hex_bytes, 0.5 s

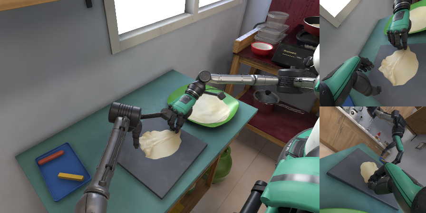R 69 582 554, -25 93 -28, -63 -37 -69, 0, tips 15 40 124, 21 53 126, 4 52 125, -13 47 121, -28 49 109. L -80 519 461, 0 100 1, 13 1 -99, 62, tips 15 -10 125, 21 -87 126, 4 -86 125, -12 -88 122, -28 -86 110. Base. Camera 611, 0 65 76, 100 0 0

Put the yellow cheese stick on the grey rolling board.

800800800800800800FFF80080080080080080080080080080080080080080080062F8F77F07DF7FE8FE75F8007CE8007FF83D80080183980180083880080180C7FF800800800
